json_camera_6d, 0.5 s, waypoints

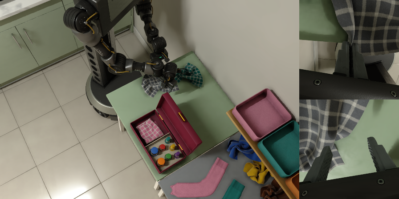R 102 -75 1882, -10 45 89, 77 60 -22, 60. L 63 -234 1978, 3 53 85, -92 35 -19, 3. Base. Camera 1753, 3 -40 -91
{"right": {"position": [0.102, -0.075, 1.882], "rotation": [0.633, -0.659, 0.406, 0.769, 0.599, -0.225], "gripper": 0.060}, "left": {"position": [0.063, -0.234, 1.978], "rotation": [0.398, 0.774, -0.493, -0.917, 0.351, -0.190], "gripper": 0.003}, "base": [0.000, 0.000, 0.000]}

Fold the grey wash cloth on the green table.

{"right": {"position": [0.123, -0.070, 1.895], "rotation": [0.406, -0.800, 0.442, 0.910, 0.399, -0.112], "gripper": 0.060}, "left": {"position": [0.063, -0.234, 1.978], "rotation": [0.398, 0.774, -0.493, -0.917, 0.350, -0.190], "gripper": 0.002}, "base": [0.000, 0.000, 0.000]}
